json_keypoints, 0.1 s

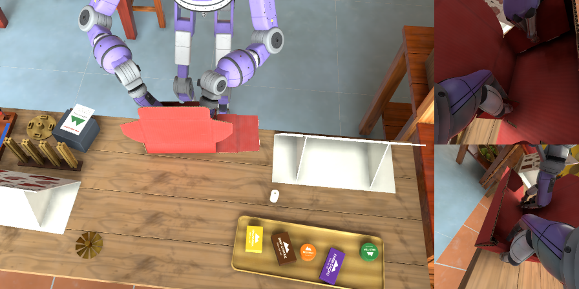R 520 -128 820, 28 -23 -93, 24 96 -16, 15, tips 14 30 124, 14 75 125, 6 45 63, -10 43 55. L 566 70 814, 20 23 -95, -77 64 -1, 0, tips 15 -37 124, 17 -49 125, 7 -46 61, -10 -43 56. Base. Camera 1315 214 2142, -48 -6 -88, -10 100 -2
{"right": {"points": [487.0, -100.4, 932.3, 515.8, -144.2, 823.0, 524.3, -110.8, 817.4], "thumb": [14.3, 30.4, 124.0], "index": [13.7, 75.5, 125.1], "middle": [6.2, 45.3, 62.8], "ring": [-10.1, 42.8, 55.4]}, "left": {"points": [542.3, 42.4, 927.9, 558.7, 76.3, 813.6, 574.1, 63.6, 813.8], "thumb": [14.6, -37.1, 124.3], "index": [17.0, -48.9, 124.6], "middle": [6.6, -45.8, 60.9], "ring": [-9.9, -43.2, 55.6]}, "base": [0.0, 0.0, 0.000]}

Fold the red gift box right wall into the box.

{"right": {"points": [487.7, -98.2, 929.6, 518.0, -136.6, 819.5, 523.1, -117.5, 816.1], "thumb": [20.9, 68.7, 106.5], "index": [19.1, 42.8, 114.4], "middle": [6.3, 45.1, 62.9], "ring": [-10.0, 42.8, 55.3]}, "left": {"points": [541.4, 41.9, 924.9, 557.6, 75.3, 810.4, 573.0, 62.6, 810.6], "thumb": [18.5, -62.6, 113.7], "index": [21.6, -27.7, 113.5], "middle": [6.6, -45.4, 62.2], "ring": [-9.9, -43.3, 55.6]}, "base": [-0.1, 0.0, 0.000]}
